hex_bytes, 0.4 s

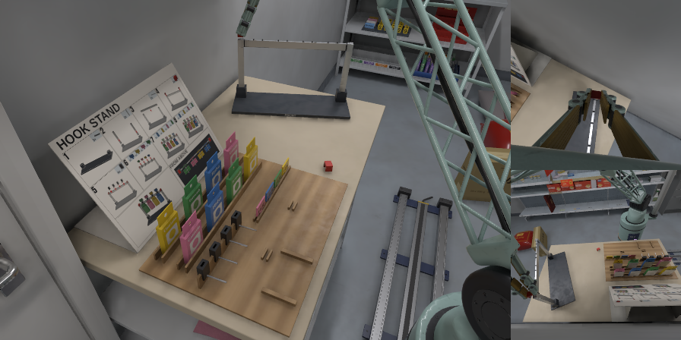R -35 407 1224, -38 93 2, 7 1 100, 24. Base. Camera 1529, 1 64 76, 100 -1 0

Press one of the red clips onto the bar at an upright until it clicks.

7FD805821800800800EAF800800800
